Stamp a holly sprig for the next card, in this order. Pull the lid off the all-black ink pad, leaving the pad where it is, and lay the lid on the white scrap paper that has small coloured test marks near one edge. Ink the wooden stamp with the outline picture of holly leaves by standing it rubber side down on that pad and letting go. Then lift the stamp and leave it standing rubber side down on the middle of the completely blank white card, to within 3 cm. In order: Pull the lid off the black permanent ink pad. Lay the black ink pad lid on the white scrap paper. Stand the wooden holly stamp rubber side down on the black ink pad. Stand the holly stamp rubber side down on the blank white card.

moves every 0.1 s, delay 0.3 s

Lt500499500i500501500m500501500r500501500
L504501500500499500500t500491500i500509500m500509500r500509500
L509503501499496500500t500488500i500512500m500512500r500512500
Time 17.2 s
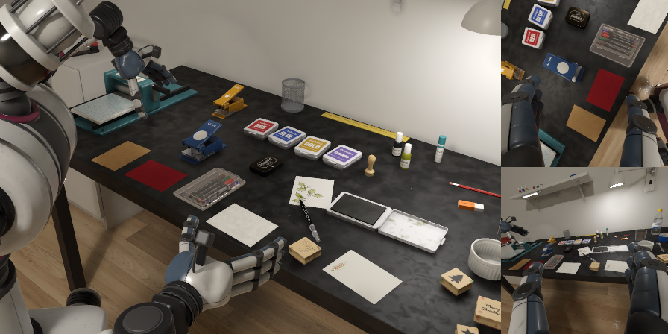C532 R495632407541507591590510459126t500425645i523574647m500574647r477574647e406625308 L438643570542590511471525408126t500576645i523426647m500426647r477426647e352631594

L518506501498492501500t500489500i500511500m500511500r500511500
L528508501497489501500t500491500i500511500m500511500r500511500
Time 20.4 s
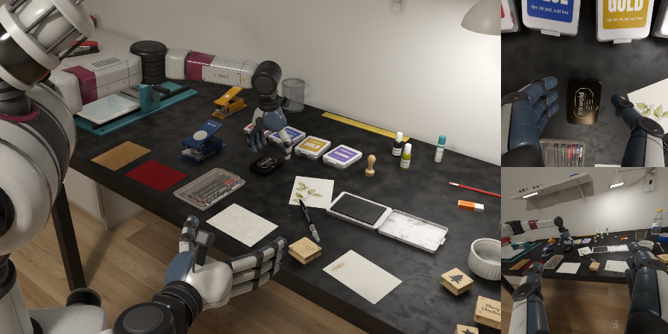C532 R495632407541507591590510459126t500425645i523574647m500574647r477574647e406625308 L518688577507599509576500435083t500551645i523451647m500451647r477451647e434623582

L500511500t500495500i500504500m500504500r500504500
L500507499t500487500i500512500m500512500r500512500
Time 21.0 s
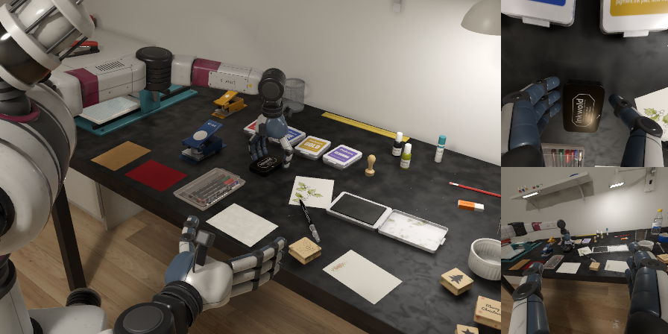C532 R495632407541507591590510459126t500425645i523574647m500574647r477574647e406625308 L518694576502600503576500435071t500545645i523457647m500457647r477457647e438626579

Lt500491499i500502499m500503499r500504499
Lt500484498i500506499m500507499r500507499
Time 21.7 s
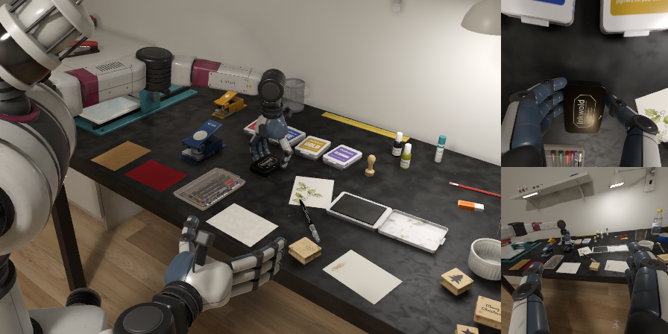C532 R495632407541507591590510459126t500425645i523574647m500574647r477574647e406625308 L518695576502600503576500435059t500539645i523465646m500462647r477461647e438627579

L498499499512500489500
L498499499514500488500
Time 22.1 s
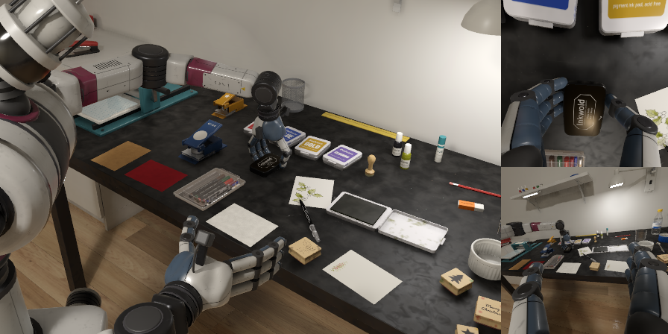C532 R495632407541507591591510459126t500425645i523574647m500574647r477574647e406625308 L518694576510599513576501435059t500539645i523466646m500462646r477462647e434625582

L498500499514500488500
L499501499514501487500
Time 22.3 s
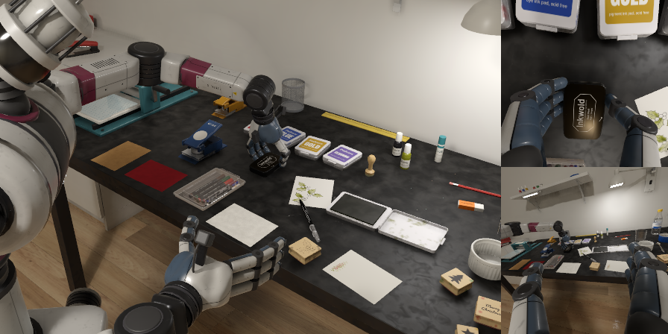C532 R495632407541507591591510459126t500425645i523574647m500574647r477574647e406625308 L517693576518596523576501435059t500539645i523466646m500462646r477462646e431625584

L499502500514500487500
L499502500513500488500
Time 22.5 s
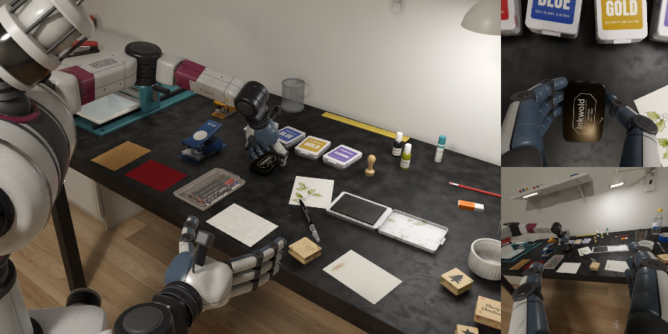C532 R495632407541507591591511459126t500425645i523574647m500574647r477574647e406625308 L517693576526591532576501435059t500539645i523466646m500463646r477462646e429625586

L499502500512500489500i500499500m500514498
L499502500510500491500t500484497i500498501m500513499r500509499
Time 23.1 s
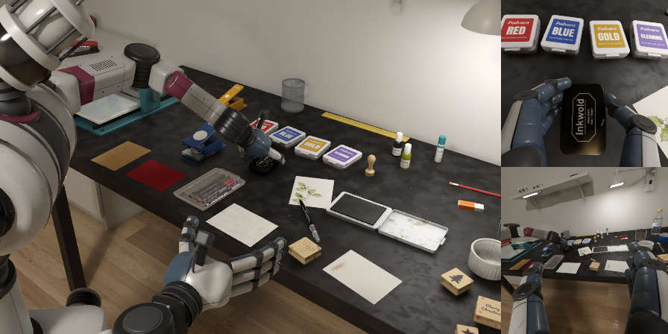C532 R495632407541507591591510459126t500425645i523574647m500574647r477574647e406625308 L516692575546569555576501435059t500538645i523471646m500461646r477463646e427628587

Lt500490499i500499500m500511499r500507500
Li500498500r500504500
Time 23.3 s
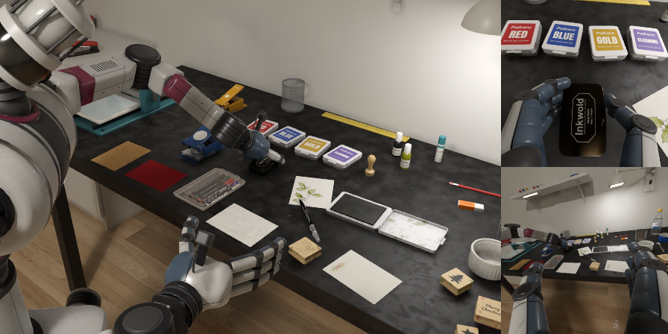C532 R495632407541507591591510459126t500425645i523574647m500574647r477574647e406625308 L516692575548566557576501435059t500537645i523471646m500461647r477463646e427628587

Lt500497501i500488502m500504501r500498501
Lt500512504i500464501m500493503r500474502
Lt500528503i500446494m500476502r500453495
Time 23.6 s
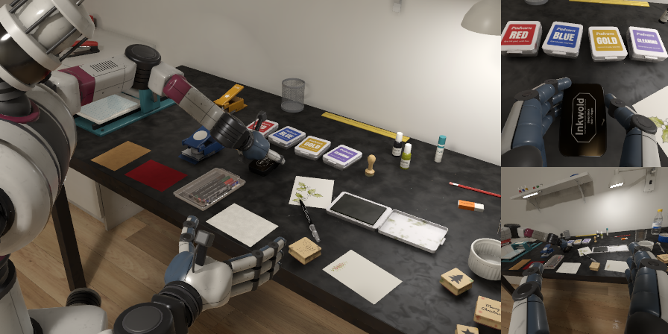C532 R495632407541507591591510459126t500425645i523574647m500574647r477574647e406625308 L516692575548566558576501435059t500538645i523471646m500461647r477463646e427628587

L500503502t500535499i500439481m500470500r500440484
Li500458482m500476498r500458485
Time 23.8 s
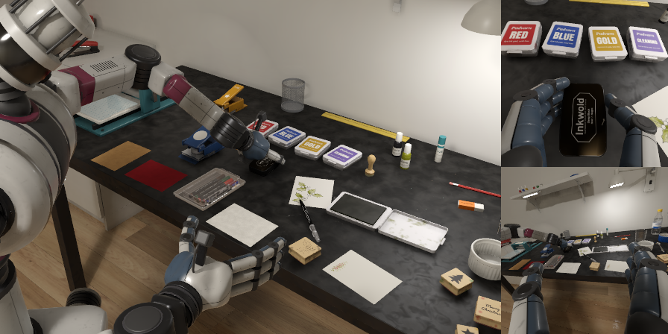C532 R495632407541507591590510459126t500425645i523574647m500574647r477574647e406625308 L516692575549566558576501435060t500539646i523466647m500461647r477463647e427628587

Lt500515497m500484497r500478488
Lt500508498i500491494r500492494
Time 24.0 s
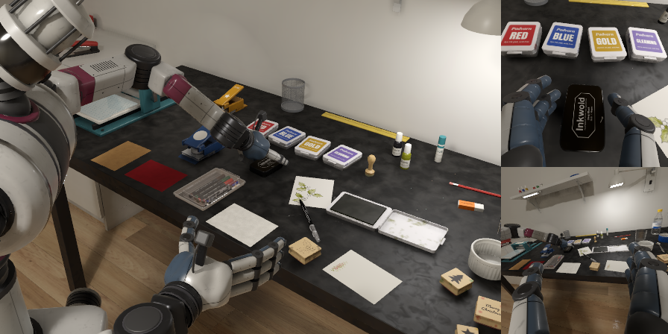C532 R495632407541507591590510459126t500425645i523574647m500574647r477574647e406625308 L516692575548566558576501435087t500553649i523431647m500448650r477435648e428628587

Lt500505498i500496497r500494495
L500501500t500498499m500503499r500494495
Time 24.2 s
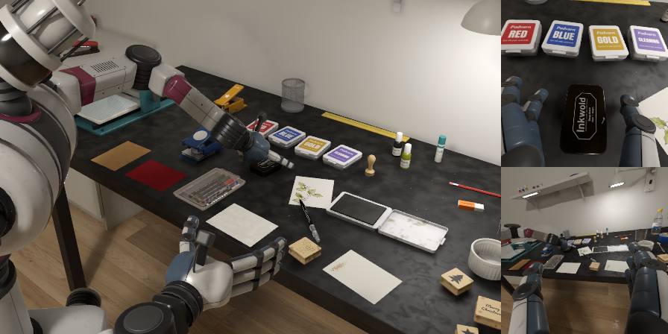C532 R495632407541507591590510459126t500425645i523574647m500574647r477574647e406625308 L517692576548566558576501435120t500570647i523403634m500432648r477407636e427628587

L496502496499500502500t500489499m500511499
L491504492499500504500r500497498
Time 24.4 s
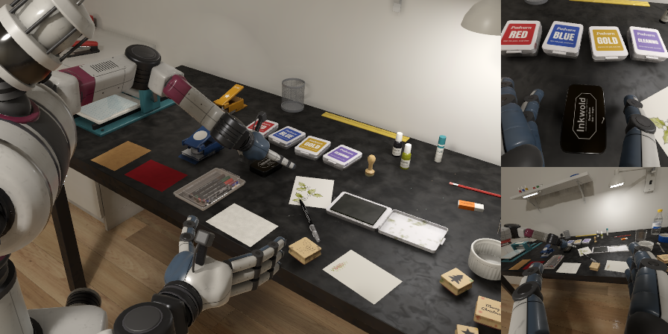C532 R495631407541507591591510459126t500425645i523574647m500574647r477574647e406625308 L516692576549566558576501435126t500574646i523399630m500427647r477403633e427628587

L491505491498500505500t500490499m500511499
L492505492498500505500t500492499m500512500
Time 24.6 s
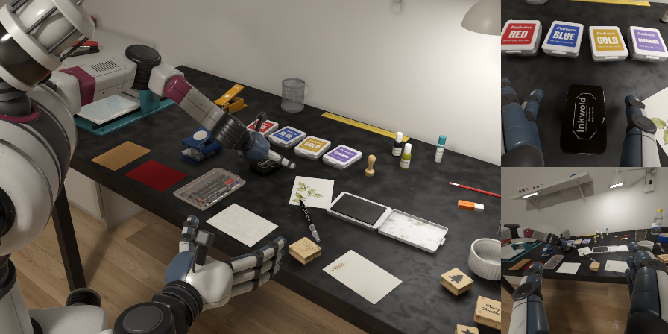C532 R495632407541507591590510459126t500425645i523574647m500574647r477574647e406625308 L516692575548566557576501435126t500573646i523397629m500429647r477399630e427628587

L496503495t500493500m500513500
Lt500494500m500513500
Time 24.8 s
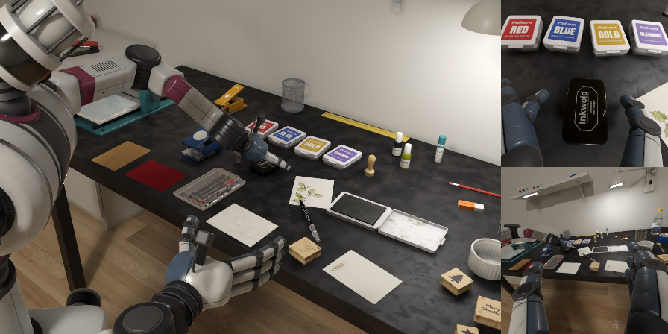C532 R495631407541507591591510459126t500425645i523574647m500574647r477574647e406625308 L514693573546568557576502435110t500565645i523397629m500438646r477397629e427628587

Lt500494500m500512500
Lt500493500m500513500
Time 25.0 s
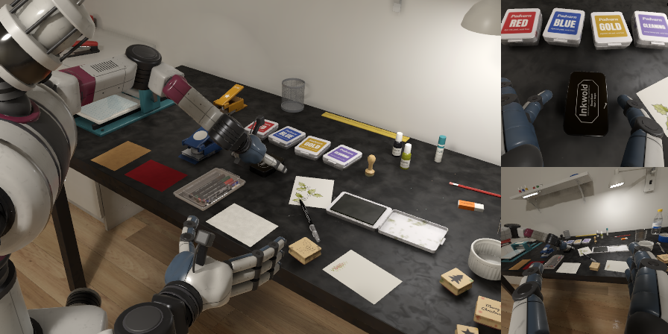C532 R495632407541507591590510459126t500425645i523574647m500574647r477574647e406625308 L513694572544570556576504435099t500561645i523397629m500444646r477397629e428628586

Lt500492499m500511500
Lt500491499m500505500
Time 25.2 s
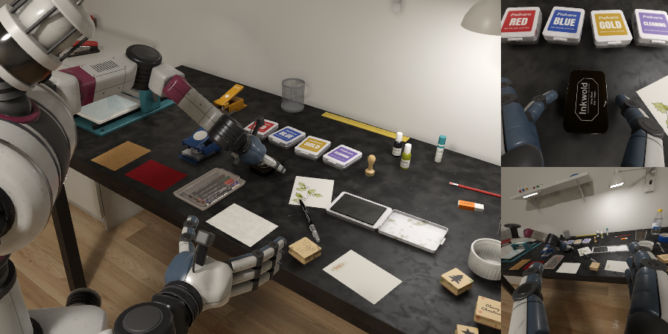C532 R495632407541507591591510459126t500425645i523574647m500574647r477574647e406625308 L513694572544571556576504435088t500558645i523397629m500452646r477397629e428628586

Lt500490500m500504500
Lt500490500
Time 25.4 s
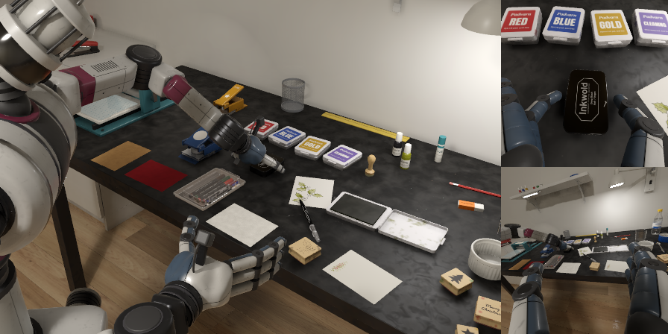C532 R495632407541507591591510459126t500425645i523574647m500574647r477574647e406625308 L513694572544571556576504435078t500555645i523397629m500459646r477397629e428628586

Lt500490500
Lt500502500
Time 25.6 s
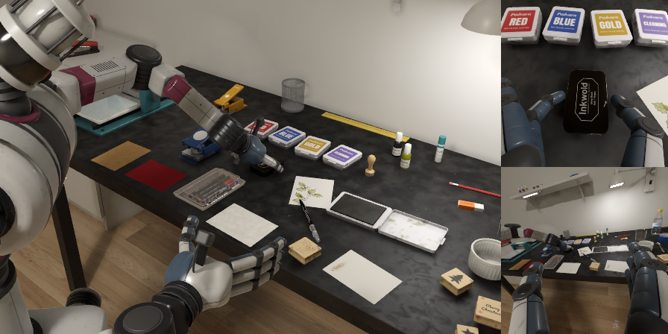C532 R495632407541507591591510459126t500425645i523574647m500574647r477574647e406625308 L513694572544571556576504435070t500550645i523397629m500462646r477397629e428628586

Lt500501500i500501501m500508499r500502502
Lt500498500i500505504m500514498r500506505
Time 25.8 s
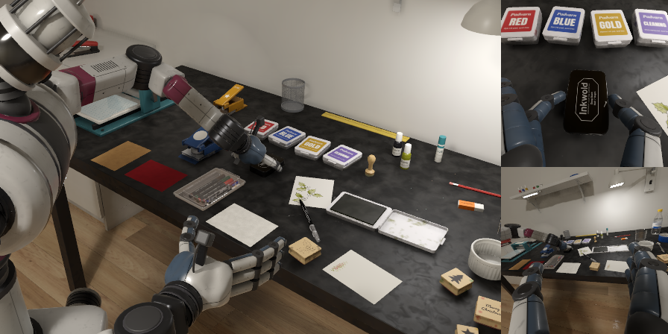C532 R495632407541507591591510459126t500425645i523574647m500574647r477574647e406625308 L513694572544571556576504435064t500545645i523397629m500463646r477397629e428628586

Li500508506m500511499
L500498500t500492500i500507506r500506505
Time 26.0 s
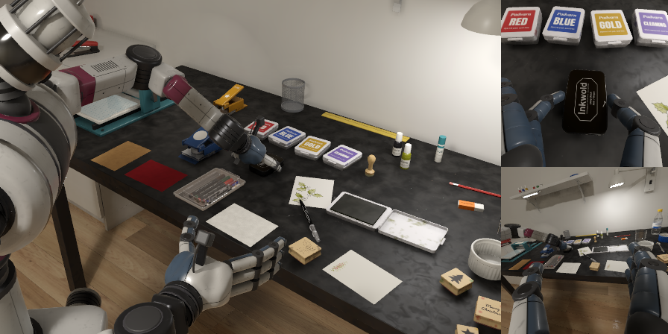C532 R495632407541507591590510459126t500425645i523574647m500574647r477574647e406625308 L513694572544571556576504435064t500545645i523397629m500463647r477397629e428628586

L500491500t500494500i500506505m500507499r500506505
L500482500i500507505m500506499r500506505
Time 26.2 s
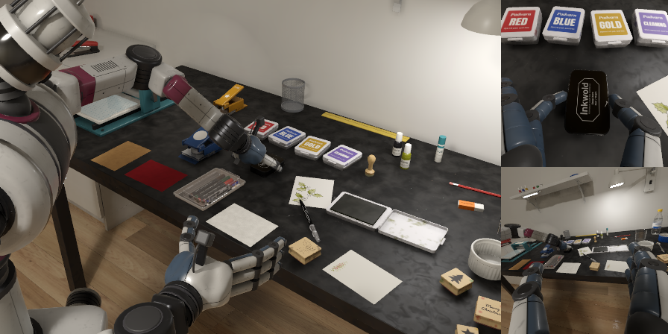C532 R495632407541507591590510459126t500425645i523574647m500574647r477574647e406625308 L513694572544571556576504435062t500546645i523400631m500467646r477400631e428628586

L500475501t500495500i500504503r500507505
L500475501i500501500r500504502
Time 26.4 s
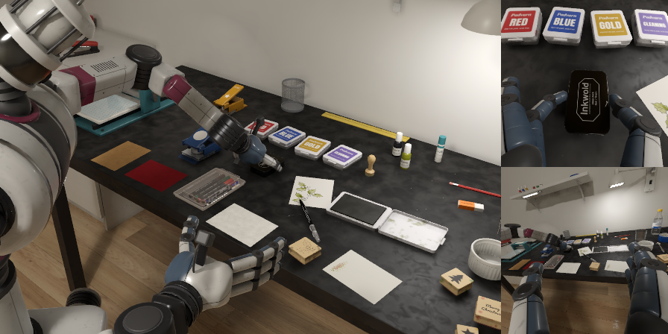C532 R495632407541507591590510459126t500425645i523574647m500574647r477574647e406625308 L513694572544571556576504435062t500546645i523404635m500466646r477403634e428628586

L500485500i500501500r500501500
Lt500496500i500501500m500506499r500501500
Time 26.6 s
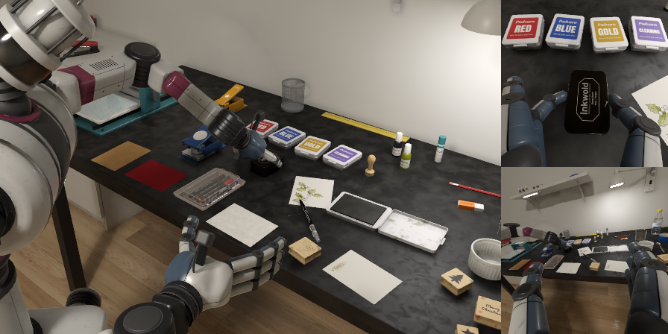C532 R495632407541507591591510459126t500425645i523574647m500574647r477574647e406625308 L513689572544571556576504435062t500546645i523408638m500466646r477407637e427627587

Li500503502r500503502
Li500503502r500503502
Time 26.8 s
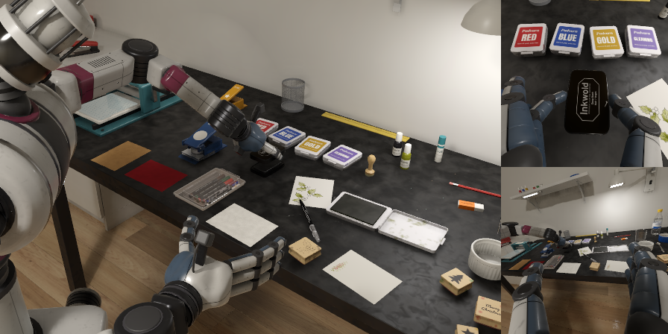C532 R495631407541507591591510459126t500425645i523574647m500574647r477574647e406625308 L513684572544571556576504435062t500546645i523409638m500466646r477410639e427624587

L501499498500501500500
L506499487500505500500
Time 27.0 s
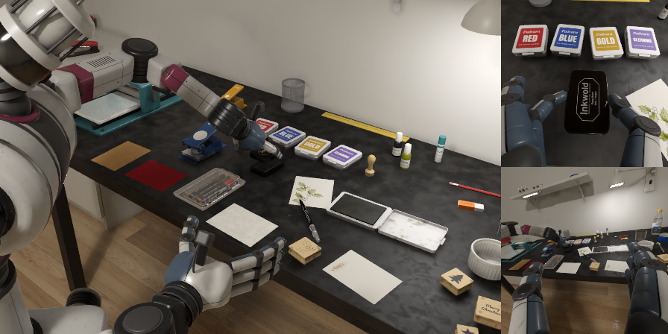C532 R495632407541507591590510459126t500425645i523574647m500574647r477574647e406625308 L513684572544571556576504435062t500546645i523410639m500466646r477410639e426624587

L511500474500509501500e510503493
L515501462500513501500i500499500r500499500
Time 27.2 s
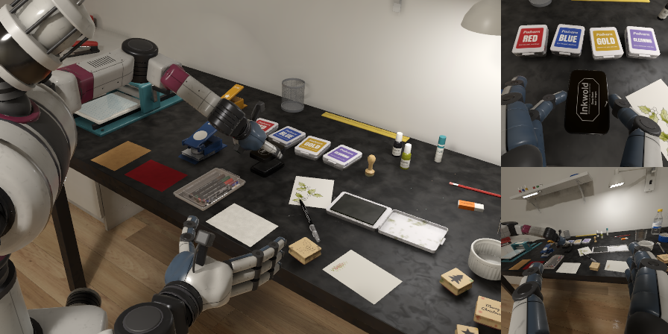C532 R495632407541507591591510459126t500425645i523574647m500574647r477574647e406625308 L513684572544571556576504435062t500546645i523412640m500466646r477412640e426624587

L517501456500515501500
L520499453500517501500
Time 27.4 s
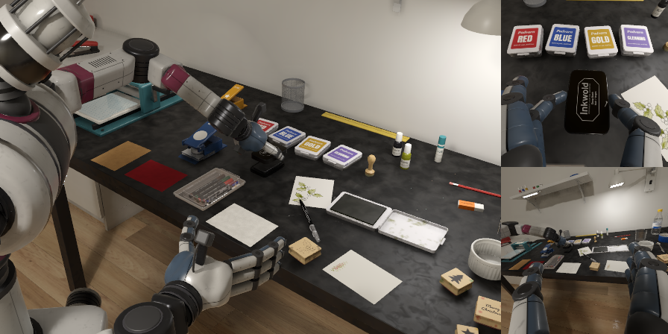C532 R495631407541507591590510459126t500425645i523574647m500574647r477574647e406625308 L514683568546571553573504431062t500546645i523412640m500466646r477412640e427624587

L522497453499517502500i500498498r500498499
L522498452499517502500i500496497r500497498
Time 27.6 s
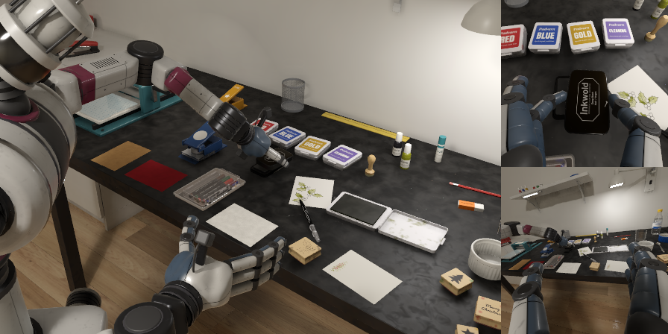C532 R495631407541507591591510459126t500425645i523574647m500574647r477574647e406625308 L518684559551571549565505424062t500546645i523411640m500466646r477412640e431624585

L521499450499518501500i500497498r500496497e520502481
L520499450500518501500i500501500r500496497e519503481
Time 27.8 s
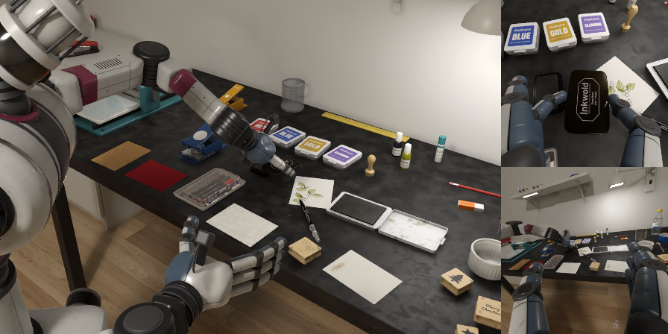C532 R495632407541507591590510459126t500425645i523574647m500574647r477574647e406625308 L523683549556572542555506417062t500546645i523411640m500466646r477411640e435624581

L519499451500518501500i500501501
L520498451499518501500i500501500
